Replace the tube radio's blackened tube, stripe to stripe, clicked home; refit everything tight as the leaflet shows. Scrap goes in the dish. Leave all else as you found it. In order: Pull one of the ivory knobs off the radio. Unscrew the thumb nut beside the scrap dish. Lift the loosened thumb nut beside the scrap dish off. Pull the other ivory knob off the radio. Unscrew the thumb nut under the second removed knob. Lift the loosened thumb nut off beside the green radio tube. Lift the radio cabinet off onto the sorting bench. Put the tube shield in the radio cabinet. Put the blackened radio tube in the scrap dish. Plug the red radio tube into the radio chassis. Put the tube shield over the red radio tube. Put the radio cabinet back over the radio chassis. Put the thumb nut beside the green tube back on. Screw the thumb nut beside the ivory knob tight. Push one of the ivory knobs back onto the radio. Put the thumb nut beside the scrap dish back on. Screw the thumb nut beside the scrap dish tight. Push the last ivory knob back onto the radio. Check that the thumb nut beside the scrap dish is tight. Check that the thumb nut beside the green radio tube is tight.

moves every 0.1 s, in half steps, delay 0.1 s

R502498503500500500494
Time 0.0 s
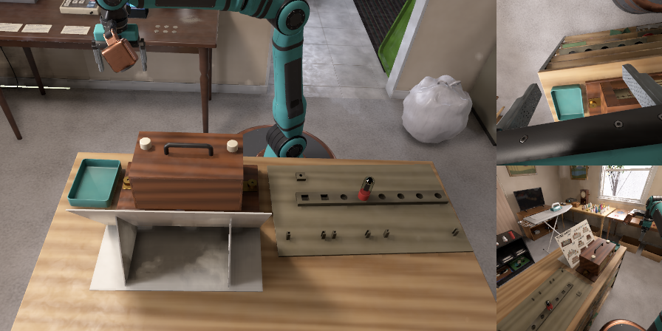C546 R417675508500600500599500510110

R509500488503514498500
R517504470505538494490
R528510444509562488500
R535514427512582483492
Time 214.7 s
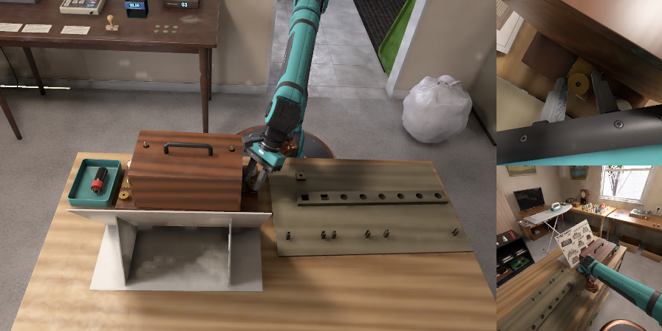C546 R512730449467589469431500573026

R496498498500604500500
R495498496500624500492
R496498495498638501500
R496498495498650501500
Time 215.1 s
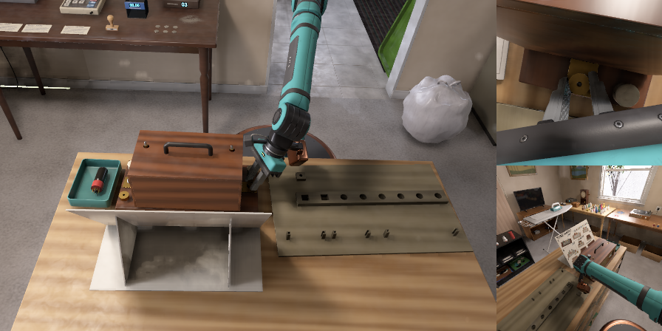C546 R512730450457590490476499597026

R499498498497656502500
R500498503498650504500
R501498504498626504500
R501498504499582506500
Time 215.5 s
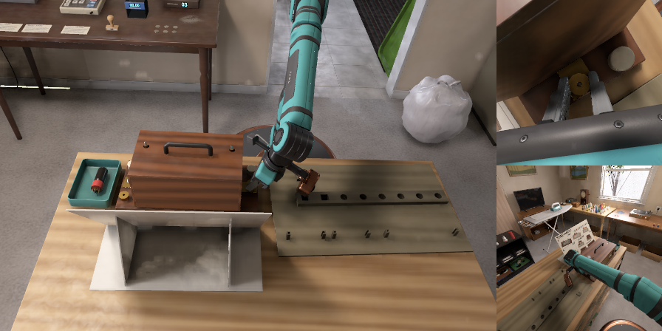C546 R512730451463590525552498585026

R500498503498524504515
R498498501498460504512
R499498498497404502500
R500496500498366501500
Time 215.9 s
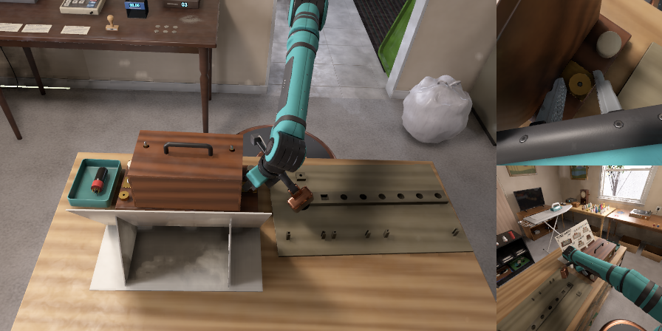C546 R512730451465589529562499578038

R502496499498348501500
R500496497498346501500
R502496496498352501500
R502496499498364501500
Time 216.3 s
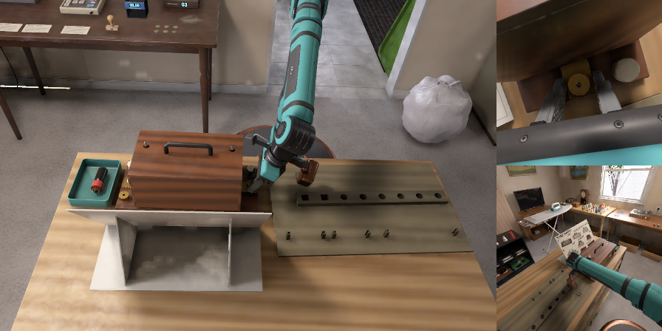C546 R512730450455590501501499600038

R503496498498374501500
R503496500497404502500
R500496500497440502482
R500498500498496501500
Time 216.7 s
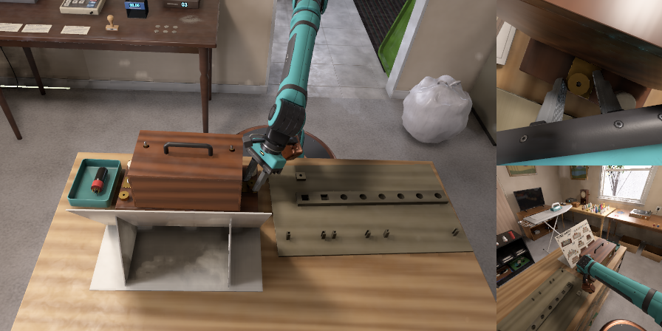C546 R512730450466589471435500576038

R498496497500546500500
R496498498500586500500
R495498496500614500500
R496498495498630501492
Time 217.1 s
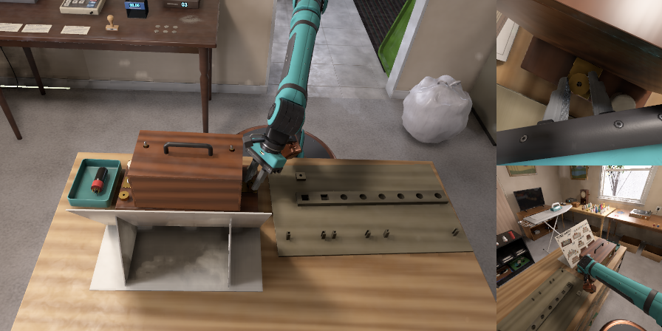C546 R512730450461589478451500587026

R496498495498644501500
R498498497497654502500
R499498498497654502500
R501498504498646504500
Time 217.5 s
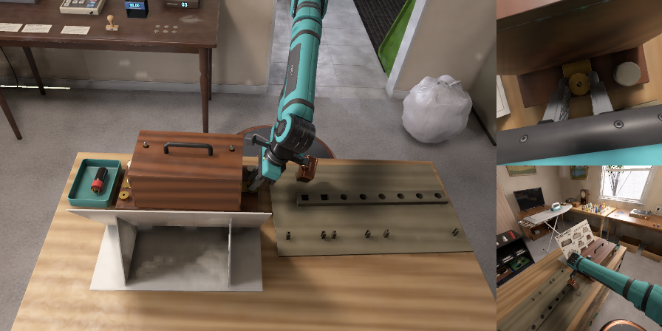C546 R512730450457590512523498597026

R501496504498608504500
R501496502498562504515
R498498501498496504512
R500498500500436503500
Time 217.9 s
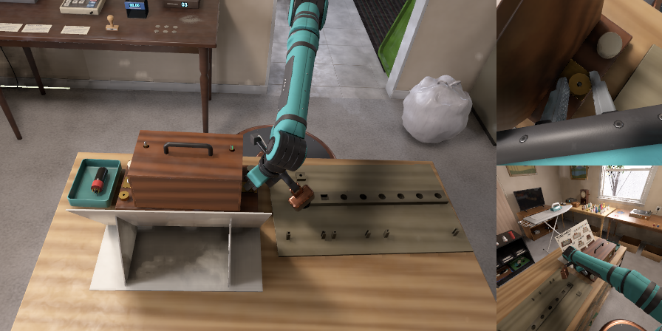C546 R512730450469589532570499571041

R500498503498386501500
R500496500498356501500
R502496499498346501500
R500496497498348501500
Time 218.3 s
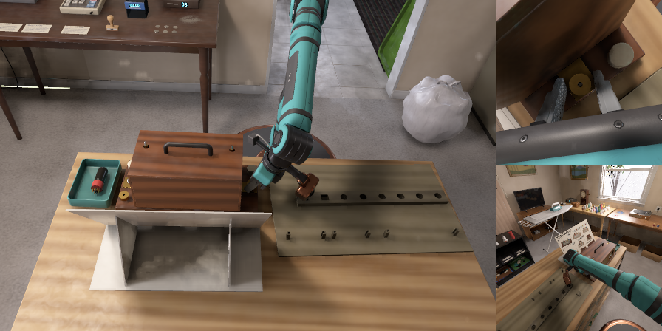C546 R512730450457589511523500597037

R502496496498356501500
R502496499498368501500
R503496498498384501500
R503496500498418501500
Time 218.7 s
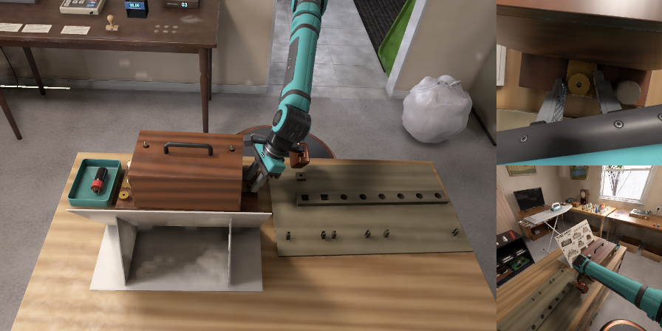C546 R512730450461590478451500587037

R500496500498460501482
R499498498498516501500
R496498498500564500500
R495498496500600500500
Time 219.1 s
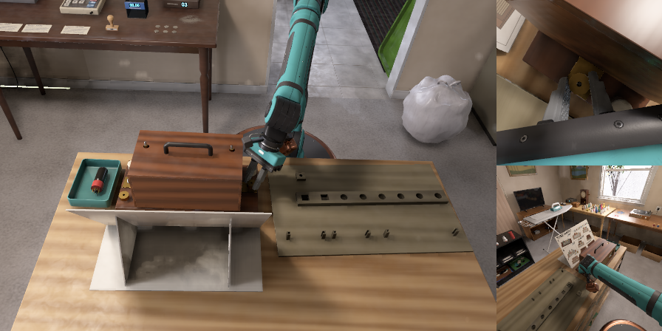C546 R512730449466589471435500576026

R495498496498622501492
R496498495498636501500
R496498495497648502500
R498498497498654504500
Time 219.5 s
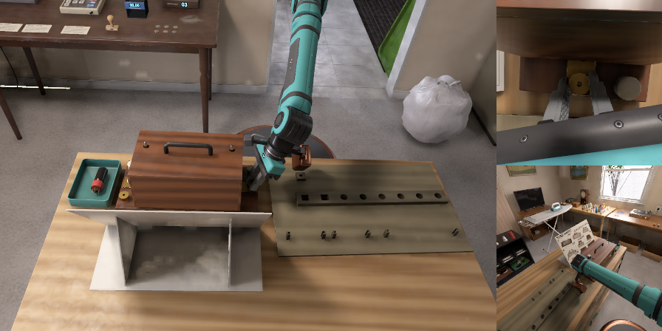C546 R512730450456590493482499598026

R501498502498648504500
R501496504498626504500
R501496504498586504500
R500496503498548504515
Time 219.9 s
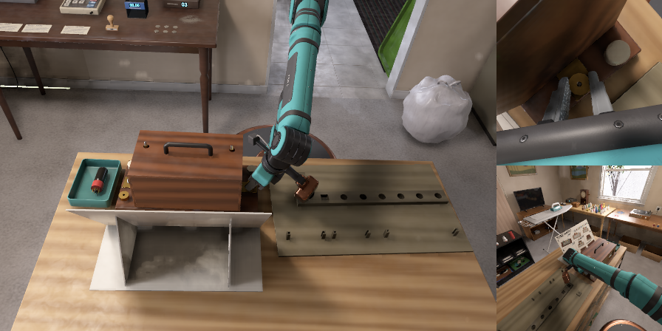C546 R512730451464589526555498583025

R500496500498520504513
hold
R501498502
hold
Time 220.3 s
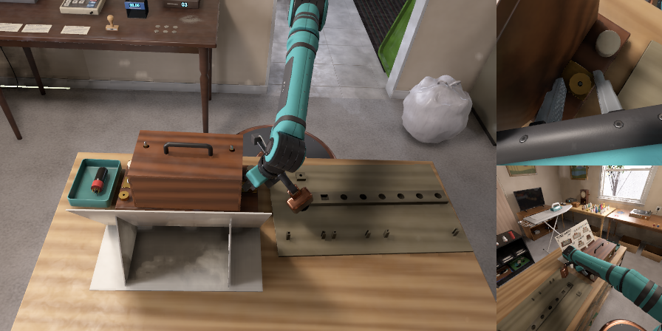C546 R512730451469589533571499570038

hold
R500498503500462500500
R498500501500420500503
R498498501500378500500
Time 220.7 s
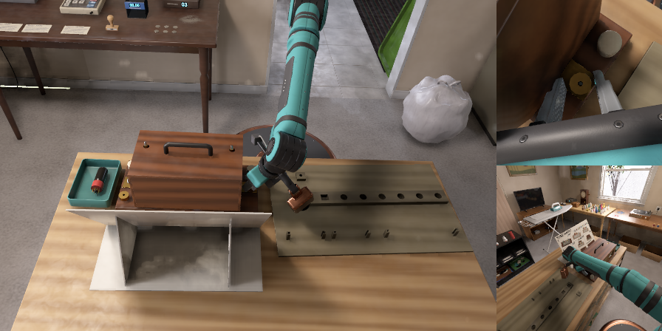C546 R512730450464589528561499579040

R500496500498354501497
R500496497498348501500
R503496498498350501500
R503498498498358501500
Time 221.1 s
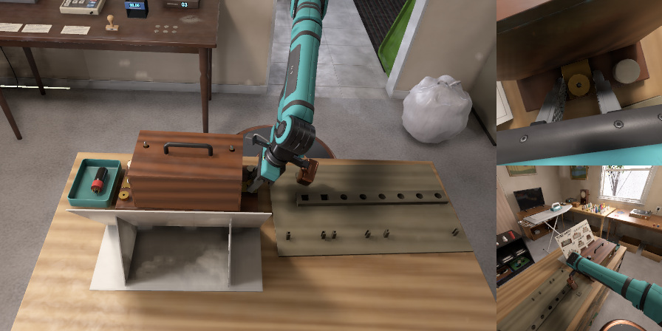C546 R512730450455589496490499599037

R503498498498368501500
R502496499498390501500
R500496500498426501500
R500496500498472501482
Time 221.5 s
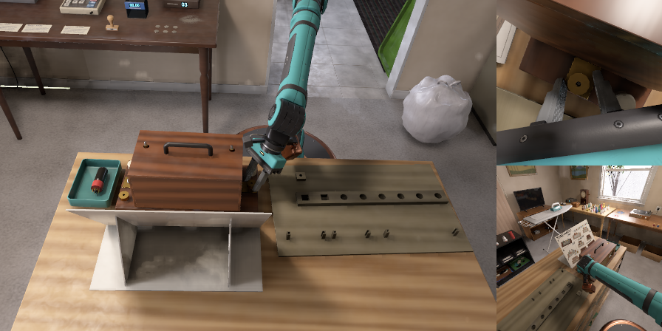C546 R512730450465589472438500578037

R499496498498528501500
R498498497500570500500
R495498496500604500500
R495498496500624500500
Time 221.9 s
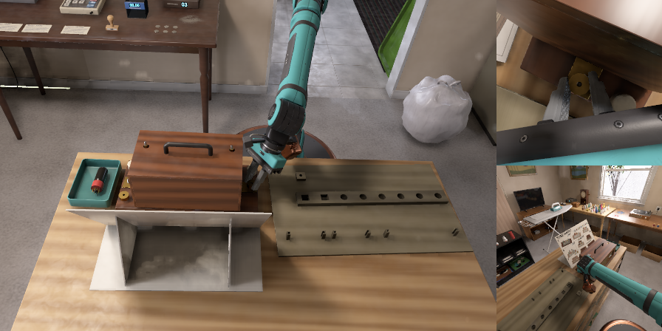C546 R512730450460589479452499588026

R496498495498640501492
R496498495498652501500
R499498498498656504500
R500498503498650504500
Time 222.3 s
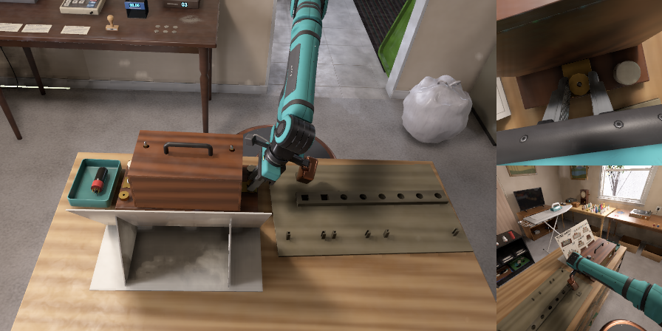C546 R512730450456590508515498599026

R501498504496624505500
R501498504496582505500
R500498503498524504514
R498498501498460504512
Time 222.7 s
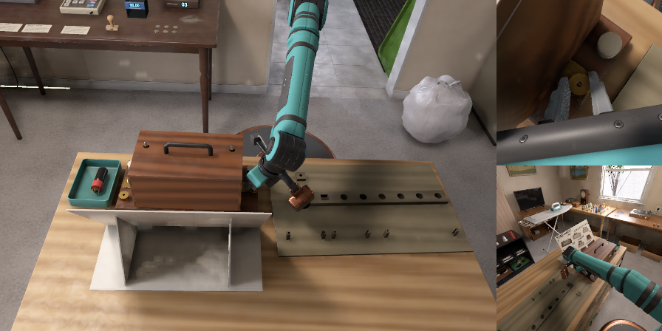C546 R512730451469589532569498572026

R499498498497404502500
R500496500497366502500
R502496499498348501500
R502496499498346501500
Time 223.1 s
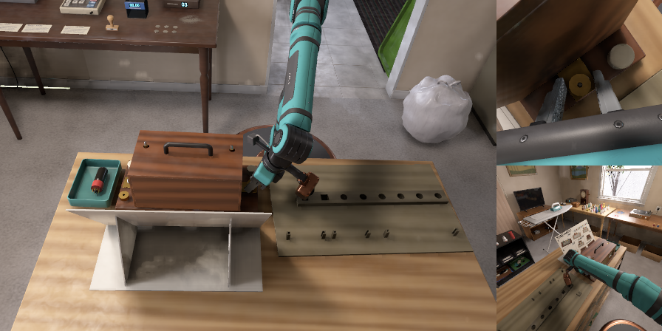C546 R512730450458589514531500595038

R503496498498352501500
R502496499498364501500
R502496499498374501500
R502496499497404502500
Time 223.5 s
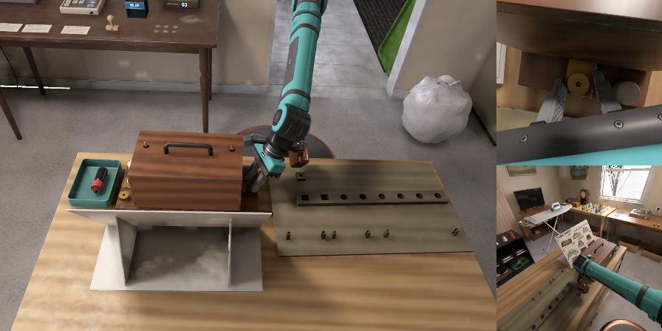C546 R512730450460590481457500590038

R500496500497442502482
R499496498498496501500
R498496497500546500500
R496496498500586500500
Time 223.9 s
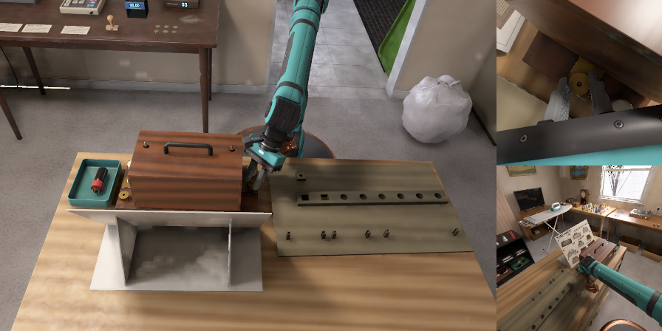C546 R512730449466589471436500577026

R495496496500614500500
R496496495498630501492
R496496495498644501500
R498496497500654503500
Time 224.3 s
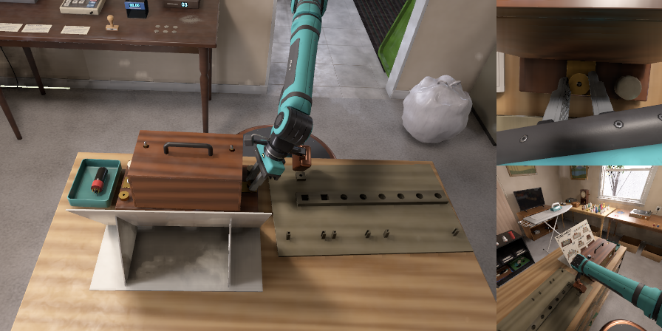C546 R512730450456590493483499599026

R498496501498652504500
R501496504498640504500
R501496504498604504500
R500496503498564504514
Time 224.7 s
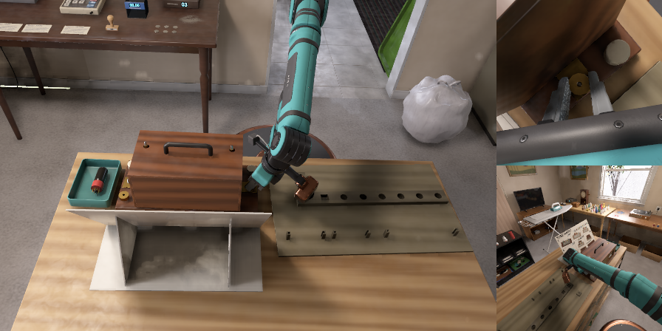C546 R512730451464590526556498583026

R500496503498530504513
hold
R502498503500504503500
hold
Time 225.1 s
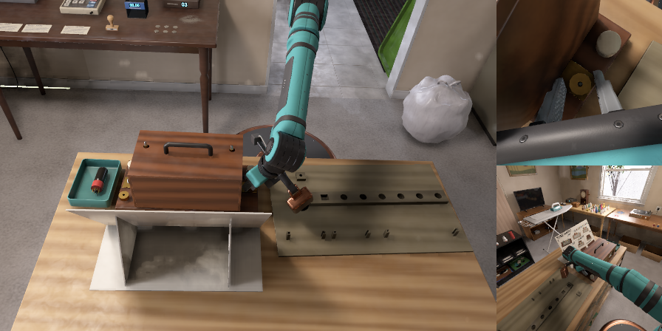C546 R512730451468589532571500571039

hold
hold
hold
R500498500500466500500
R500498500500430500500
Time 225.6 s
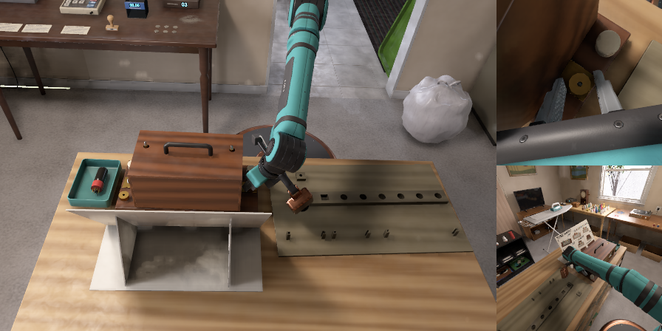C546 R512730451468589532571500571039

R500496500500396500500
R500496500500384500500
R500496500498390501500
R500498500498408501481
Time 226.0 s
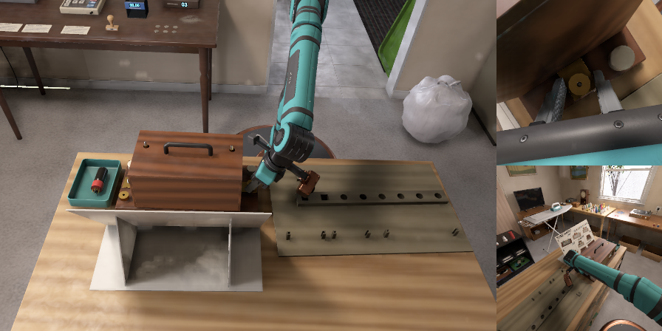C546 R512730450456589510522499598039

R500498500498438501500
hold
hold
R501496502500502500500
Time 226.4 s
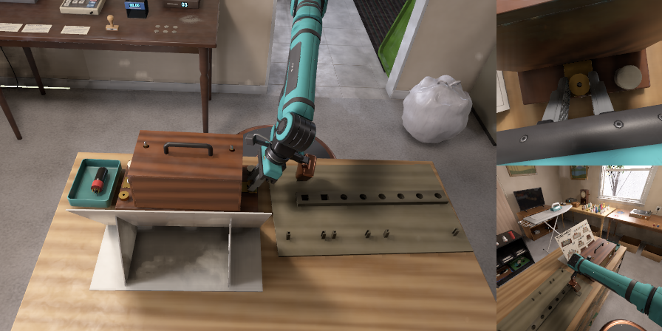C546 R512730450454589498496500600026

R500496500500528500491
R498496497500558500500
R498498497499588498500
R499498498499606498500
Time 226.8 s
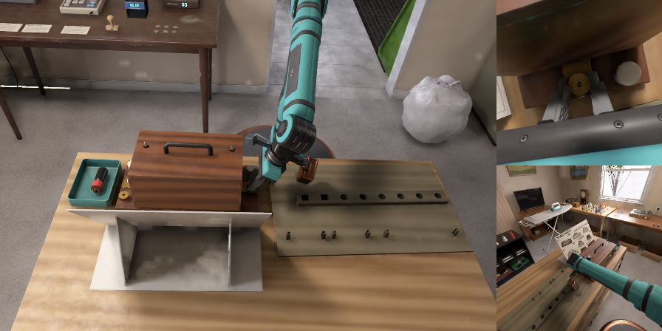C546 R512730450455589508515499599027

R502498499497608500490
R504498499498600501490
R503498500497576502490
R503498500497550502500
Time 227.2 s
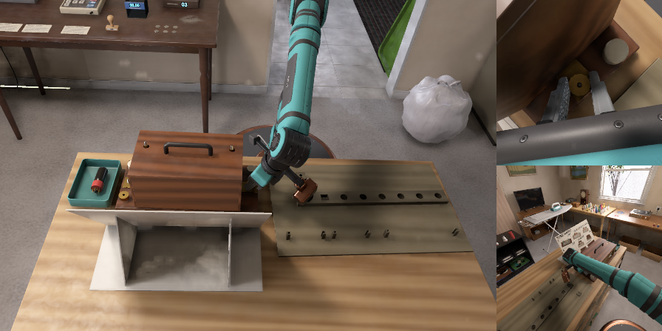C546 R512730451465589530562499578027

R500498500497526502500
R498498501498512501514
R498498501500506500513
R500498503500504500500
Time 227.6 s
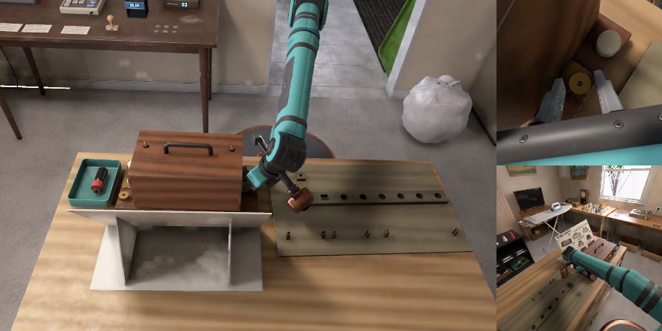C546 R512730450468589532570500571039

hold
hold
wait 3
R501478502
R502458503500498500504
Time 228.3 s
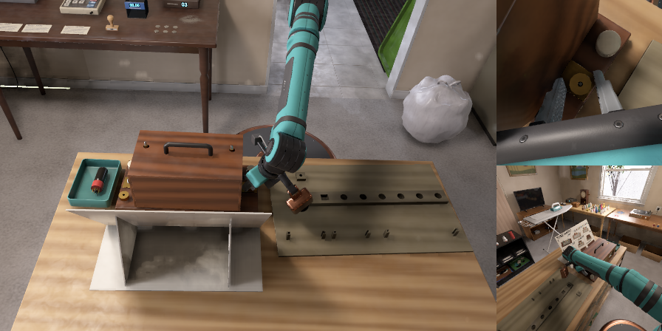C546 R512730451468589533571500570039

R501448512499486498500
R499450523499470498500
R499464538498448497500
R500480550498430497500
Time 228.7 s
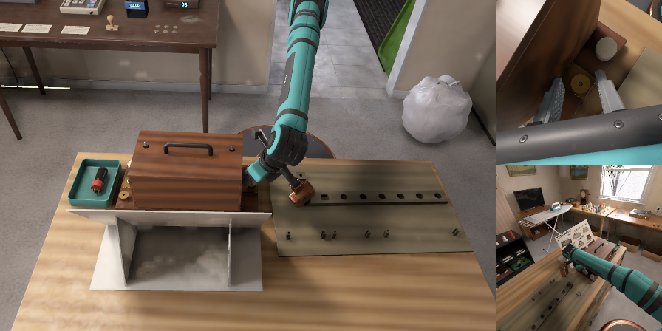C546 R512724452467589531567499574043

R500492557496418495500
R501498559496414495504
R502498556496418495500
R504498549498426497500
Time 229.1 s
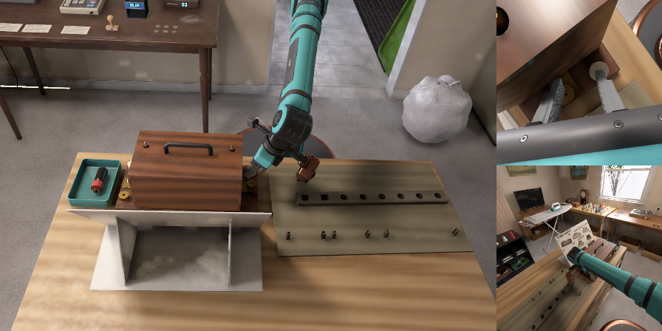C546 R512722460460591513529499596047

R503498535499448498500
hold
hold
hold
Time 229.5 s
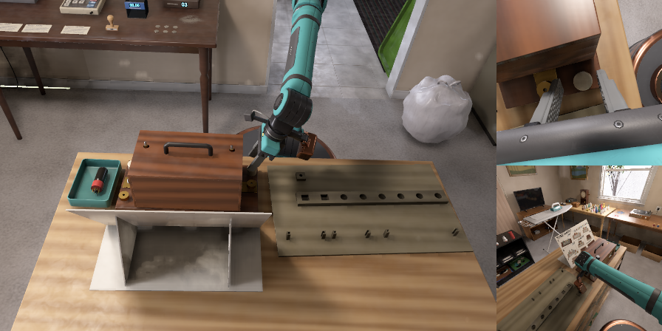C546 R512722465459591501503500600047

R500498503
hold
R500500503499500498503
R501516502
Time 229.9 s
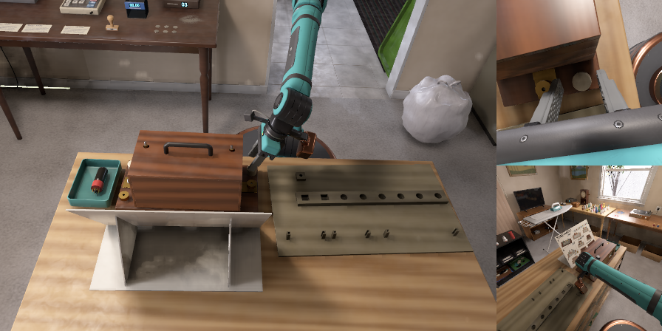C546 R512722465459591501501500600048

R502532503500500500494
R502546503500500500500
R502550503
R502538503
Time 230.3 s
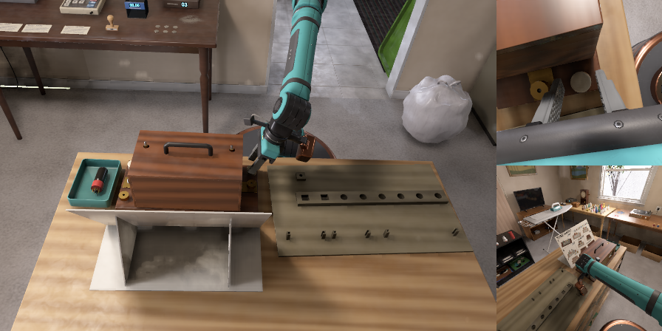C546 R512728465459591501501500600044

hold
hold
R500502503500500500460
R500498503500500500460
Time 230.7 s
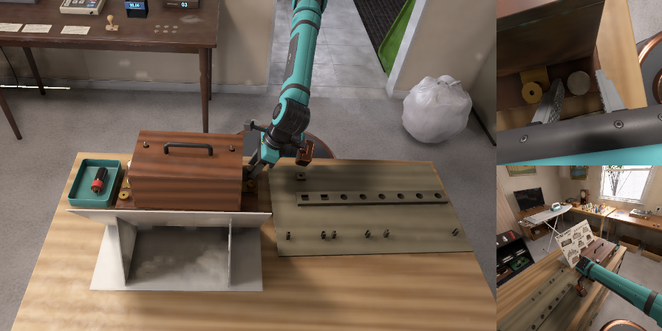C546 R513731466459591501501500600031

R500498503500500500469
hold
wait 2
R500476500
R500450500
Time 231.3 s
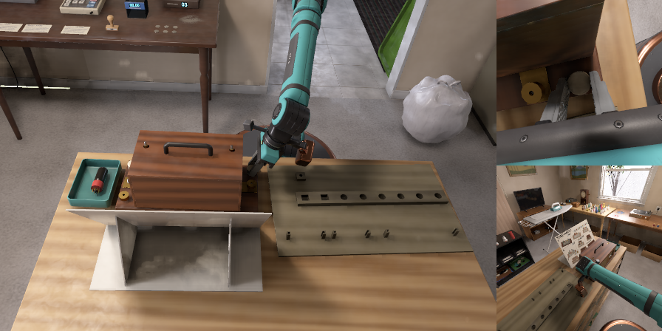C546 R513731466459591501501500600029

R500416500
R501390502
R500372503
R500364503
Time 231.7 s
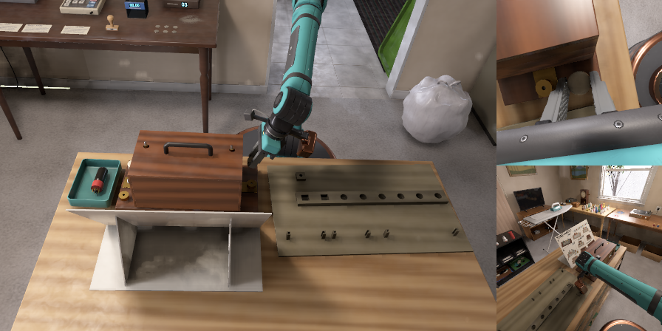C546 R513717465459591500501500600029

R498362501
R494366495
R480386473
R463412450
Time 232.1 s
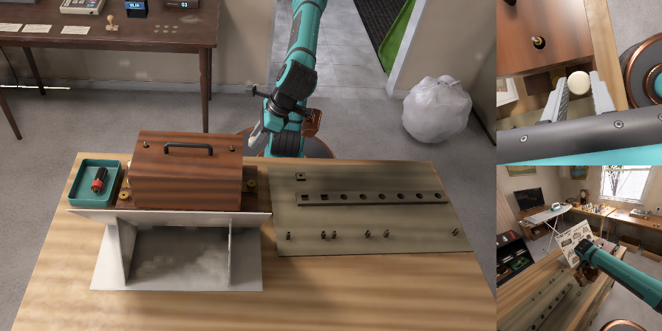C546 R512697465459591500501500600029

R455444439
R457468442500500500500
R469484461
hold
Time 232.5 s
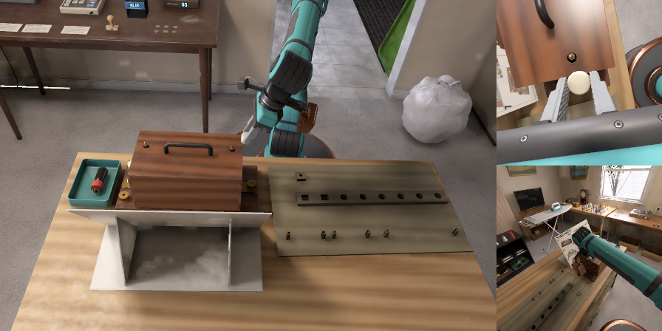C546 R506690456460592501501500600029

hold
hold
hold
R479504506
R460510507
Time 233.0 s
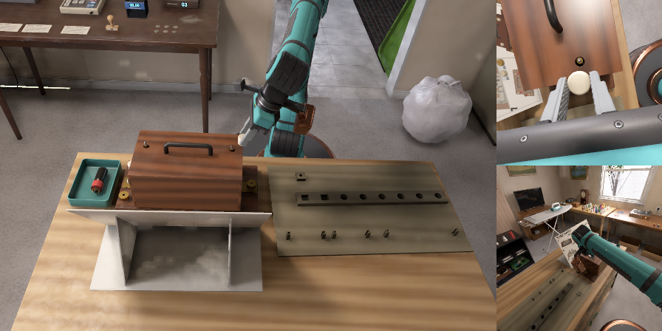C546 R505690455460591500501500600029

R452514509
R456518508
R472520506
R485522506
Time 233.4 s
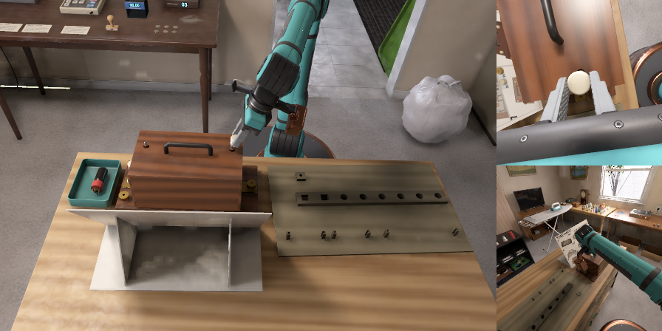C546 R499692455460592500501500600029

R495522504
R500522503
R500520503
R500518503
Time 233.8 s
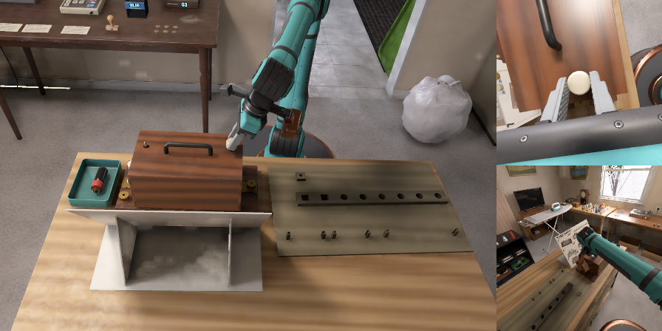C546 R497695456460591500501500600029

R500512503
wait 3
R500502503
R500496503
hold
hold
